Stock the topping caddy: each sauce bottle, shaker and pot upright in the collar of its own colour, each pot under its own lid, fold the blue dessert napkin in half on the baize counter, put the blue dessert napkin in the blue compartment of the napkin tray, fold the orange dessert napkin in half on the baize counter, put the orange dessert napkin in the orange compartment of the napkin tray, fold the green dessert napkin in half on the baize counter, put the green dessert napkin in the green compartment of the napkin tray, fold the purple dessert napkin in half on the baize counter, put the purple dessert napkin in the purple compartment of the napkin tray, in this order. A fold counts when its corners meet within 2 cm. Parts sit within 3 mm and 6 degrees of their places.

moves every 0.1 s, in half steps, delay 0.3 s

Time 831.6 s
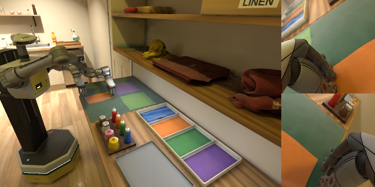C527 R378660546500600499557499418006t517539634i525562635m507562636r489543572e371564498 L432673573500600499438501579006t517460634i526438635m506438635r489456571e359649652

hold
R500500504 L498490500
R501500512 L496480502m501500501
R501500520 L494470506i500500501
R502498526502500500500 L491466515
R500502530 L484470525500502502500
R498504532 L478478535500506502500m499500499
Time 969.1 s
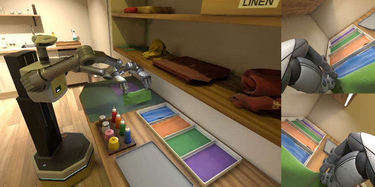C527 R472640520523591466551459425000t518545633i525559635m507558634r489547560e415561489 L515640544524591467445541573000t518453634i527441637m506449633r489453561e419637617

Rt501514494 Lt501485494
Rt501514495 Lt501485494
Rt501514495 Lt501485494
Rt501514495 Lt501485494
Rt501514495 Lt501485494
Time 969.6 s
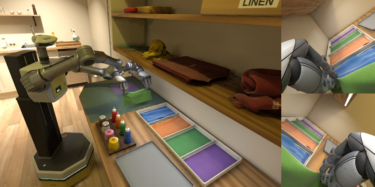C527 R472640520523591466551459425000t518545633i525559635m507558634r489547560e415561489 L515640544524591467445541573000t518453634i527440637m506449633r489453561e419637617

Rt501514494 Lt501485494
Rt501514494 Lt501485494
Rt501514494 Lt501485494
Rt501514495 Lt501485494
Rt501514495 Lt501485494
Rt501514495 Lt501485494
Rt501514495 Lt501485494
Rt501514494 Lt501485494
Rt501514494 Lt501485494
Rt501514494 Lt501485494
Rt501514495 Lt501485494
Rt501514495 Lt501485494
Rt501514495 Lt501485494
Rt501514495 Lt501485494
Rt501514494 Lt501485494
Rt501514494 Lt501485494
Rt501514494 Lt501485494
Rt501514495 Lt501485494
Rt501514495 Lt501485494
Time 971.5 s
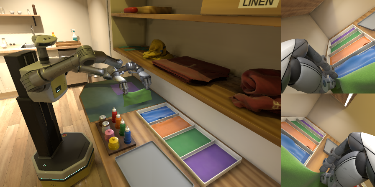C527 R472640520523591466551459425000t518545633i525559635m507558634r489547560e415561489 L515640544524591467445541573000t518453634i527440637m506449633r489453561e419637617

Rt501514495 Lt501485494
Rt501514495 Lt501485494
Rt501514494 Lt501485494
Rt501514494 Lt501485494
Rt501514494 Lt501485494
Rt501514495 Lt501485494
Rt501514495 Lt501485494
Rt501514495 Lt501485494
Rt501514495 Lt501485494
Rt501514494 Lt501485494
Rt501514494 Lt501485494
Rt501514494 Lt501485494
Rt501514495 Lt501485494
Rt501514495 Lt501485494
Rt501514495 Lt501485494
Rt501514494 Lt501485494
Rt501514494 Lt501485494
Rt501514494 Lt501485494
Rt501514495 Lt501485494
Rt501514495 Lt501485494
Rt501514495 Lt501485494
Rt501514495 Lt501485494
Rt501514494 Lt501485494
Rt501514494 Lt501485494
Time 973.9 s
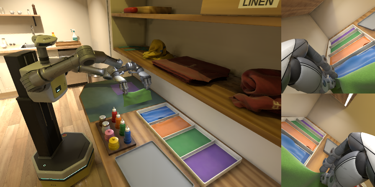C527 R472640520523591466551459425000t518545633i525559635m507558634r489547560e415561489 L515640544524591467445541573000t518453634i527440637m506449633r489453561e419637617

Rt501514494 Lt501485494
Rt501514495 Lt501485494
Rt501514495 Lt501485494
Rt501514495 Lt501485494
Rt501514495 Lt501485494
Rt501514494 Lt501485494
Rt501514494 Lt501485494
Rt501514494 Lt501485494
Rt501514495 Lt501485494
Rt501514495 Lt501485494
Rt501514495 Lt501485494
Rt501514495 Lt501485494
Rt501514494 Lt501485494
Rt501514494 Lt501485494
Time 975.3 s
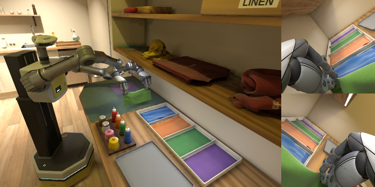C527 R472640520523591466551459425000t518545633i525559635m507558634r489547560e415561489 L515640544524591467445541573000t518453634i527440637m506449633r489453561e419637617

Rt501514494 Lt501485494
Rt501514495 Lt501485494
Rt501514495 Lt501485494
R494498502t501514495 L494498502t501485494
R491500509502500500500t501514495 L491500509500500502500t501485494
R487500517504498502500t501514494 L487502517502500502500t501485494
R483502523504498504500t501514494 L485504523504502502500t501485494
R482504527506500504500t501514494 L482506527504502504500t501485494
R482506529506500504500t501514495 L480508529504500504500t501485494
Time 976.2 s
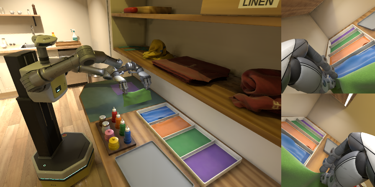C527 R471640521523591466552459425000t518545633i525559635m507558634r489547560e415561490 L514640546523592467445540573000t518453634i527440637m506449633r489453561e418638619

R482508529506500504500t501514495 L480508531506500504500t501485494
R480508529506500504500t501514495 L480508531506500506500t501485494
R480510531506500504500t501514495 L482508529506500506500t501485494
R480510531508500505500t501514494 L482510527506500506500t501485494
R482514531508500505500t501514494 L482512525508500505500t501485494
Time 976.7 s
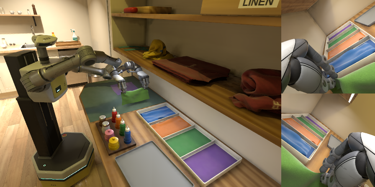C527 R466642530520594471553465423000t518545633i525559635m507558634r489547560e415563494 L510643554521593471444536575000t518453634i527440637m506449633r489453561e416639625

R482516527508500505500t501514494 L482514527508500505500t501485494
R482518525506500504500t501514495 L482516529506500506500t501485494
R484516525506500504500t501514495 L482516527506502506500t501485494
R484516525506500504500t501514495 L483514523506502504500t501485494
R485514521506500504500t501514495 L487512521506500504500t501485494
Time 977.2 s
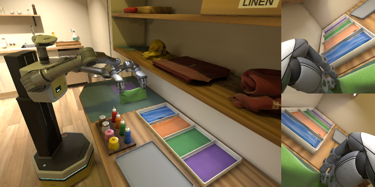C527 R462646538516596477555472421000t518545633i525559635m507558634r489547560e416566498 L505647562516596477443528577000t518453634i527440637m506449633r489453561e413640631

R489512515504500504500t501514495 L489510515t501485494
R493508508504500502500t501514494 L491508511502500502500t501485494
R494504502t501514494 L494504506502500502500t501485494
Rt501514494 Lt501485494
Rt501514495 Lt501485494
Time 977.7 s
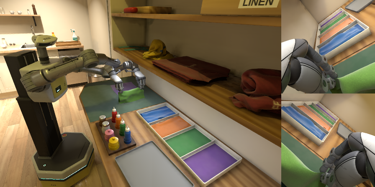C527 R458650544512597481555477420000t518545633i526560635m507558634r489547560e416569500 L502651568513597481442523578000t518453634i527440637m506449633r489453561e411641635

Rt501514495 Lt501485494
Rt501514495 Lt501485494
Rt501514495 Lt501485494
Rt501514495 Lt501485494
Rt501514494 Lt501485494
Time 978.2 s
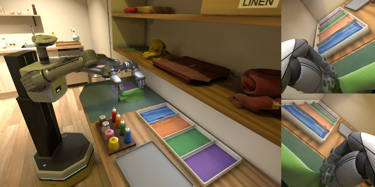C527 R458651544513598482555478420000t518545633i525559635m507558634r489547560e416569500 L502651568512597481442522578000t518453634i527440637m506449633r489453561e411640635

Rt501514494 Lt501485494
Rt501514494 Lt501485494
Rt501514495 Lt501485494
Rt501514495 Lt501485494
Rt501514495 Lt501485494
Rt501514495 Lt501485494
Rt501514495 Lt501485494
Rt501514494 Lt501485494
Rt501514494i498491497 Lt501485494
Rt501514494 Lt501485494
Rt501514495 Lt501485494
Rt501514495 Lt501485494
Rt501514495 Lt501485494
Rt501514495 Lt501485494
Rt501515495 Lt501485494
Rt501515495 Lt501485494
Rt501515494m499493497 Lt501485494
Rt501515494 Lt501485494
Rt501515494 Lt501485494
Rt501515494 Lt501485494
Rt501515494 Lt501485494
Rt501515494 Lt501485494
Rt501515494 Lt501485494
Rt501515494 Lt501485494
Rt501515494 Lt501485494
Rt501515494 Lt501485494
Rt501515494 Lt501485494
Rt501515494 Lt501485494
Rt501515494 Lt501485494
Rt501515494 Lt501485494
Rt501515494 Lt501485494
Rt501515494 Lt501485494
Rt501515494 Lt501485494
Rt501515494 Lt501485494
Rt501515494 Lt501485494
Rt501515494 Lt501485494
Rt501515494 Lt501485494
Rt501515494 Lt501485494
Rt501515494 Lt501485494
Rt501515494 Lt501485494
Rt501515494 Lt501485494
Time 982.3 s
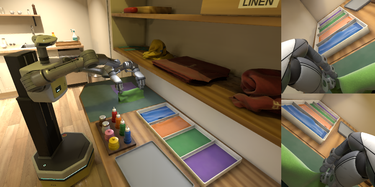C527 R458651544513598482555478420000t518545634i525560636m507558634r489547560e416569500 L502651568512597481442522578000t518453634i527440637m506449633r489453561e411640635

Rt501515494 Lt501485494
Rt501515494 Lt501485494
Rt501515494 Lt501485494
Rt501515494 Lt501485494
Rt501515494 Lt501485494
Rt501515494 Lt501485494
Rt501515494 Lt501485494
Rt501515494 Lt501485494
Rt501515494 Lt501485494
Rt501515494 Lt501485494
Rt501515494 Lt501485494
Rt501515494 Lt501485494
Rt501515494 Lt501485494
Rt501515494 Lt501485494
Rt501515494 Lt501485494
Rt501515494 Lt501485494
Rt501515494 Lt501485494
Rt501515494 Lt501485494
Rt501515494 Lt501485494
Rt501515494 Lt501485494
Rt501515494 Lt501485494
Rt501515494 Lt501485494
Rt501515494 Lt501485494
Rt501515494 Lt501485494
Rt501515494 Lt501485494
Rt501515494 Lt501485494
Rt501515494 Lt501485494
Rt501515494 Lt501485494
Rt501515494 Lt501485494
Rt501515494 Lt501485494
Rt501515494 Lt501485494
Rt501515494 Lt501485494
Rt501515494 Lt501485494
Rt501515494 Lt501485494
Rt501515494 Lt501485494
Rt501515494 Lt501485494
Rt501515494 Lt501485494
Rt501515494 Lt501485494
Rt501515494 Lt501485494
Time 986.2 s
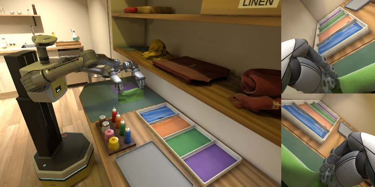C527 R458651544513598482555478420000t518545634i525560636m507558634r489547560e416569500 L502651568512597481442522578000t518453634i527440637m506449633r489453561e411640635

Rt501515494 Lt501485494
Rt501515494 Lt501485494
Rt501515494 Lt501485494
Rt501515494 Lt501485494
Rt501515494 Lt501485494
Rt501515494 Lt501485494
Rt501515494 Lt501485494
Rt501515494 Lt501485494
Rt501515494 Lt501485494
Rt501515494 Lt501485494
Rt501515494 Lt501485494
Rt501515494 Lt501485494
Rt501515494 Lt501485494
Rt501515494 Lt501485494
Rt501515494 Lt501485494
Rt501515494 Lt501485494
Rt501515494 Lt501485494
Rt501515494 Lt501485494
Rt501515494 Lt501485494
Rt501515494 Lt501485494
Rt501515494 Lt501485494
Rt501515494 Lt501485494
Rt501515494 Lt501485494
Rt501515494 Lt501485494
Rt501515494 Lt501485494
Rt501515494 Lt501485494
Rt501515494 Lt501485494
Rt501515494 Lt501485494
Rt501515494 Lt501485494
